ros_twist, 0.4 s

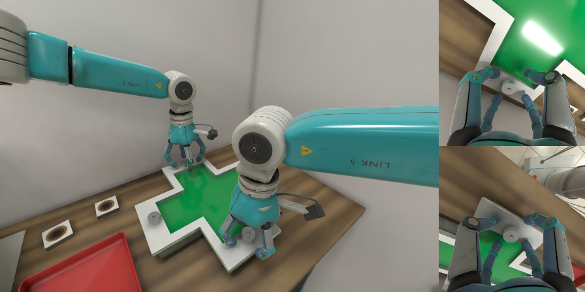R 378 56 67, 0 1 -100, -68 73 0, 56, tips 0 -35 123, 34 0 123, 0 34 123, -34 0 123. L 532 284 76, 0 0 -100, -72 -69 0, 56, tips 0 35 123, 34 0 123, 0 -34 123, -34 0 123. Base. Head 22 31. Camera 160 33 395, 79 31 -52, 37 -93 0

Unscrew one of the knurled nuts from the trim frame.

right_twist: {linear: {x: 0.001, y: 0.000, z: -0.006}, angular: {x: 0.00, y: 0.00, z: 0.00}}
right_gripper: {position: 0.056}
right_thumb: {thumb_x: 0.000, thumb_y: 0.000, thumb_z: 0.000}
right_index: {index_x: 0.000, index_y: 0.000, index_z: 0.000}
right_middle: {middle_x: 0.000, middle_y: 0.000, middle_z: 0.000}
right_ring: {ring_x: 0.000, ring_y: 0.000, ring_z: 0.000}
left_twist: {linear: {x: 0.000, y: -0.001, z: -0.006}, angular: {x: 0.00, y: 0.00, z: 0.00}}
left_gripper: {position: 0.056}
left_thumb: {thumb_x: 0.000, thumb_y: 0.000, thumb_z: 0.000}
left_index: {index_x: 0.000, index_y: 0.000, index_z: 0.000}
left_middle: {middle_x: 0.000, middle_y: 0.000, middle_z: 0.000}
left_ring: {ring_x: 0.000, ring_y: 0.000, ring_z: 0.000}
cmd_vel: {linear: {x: 0.000, y: 0.000}, angular: {z: 0.000}}
head: {pan: 0.00, tilt: 0.00}
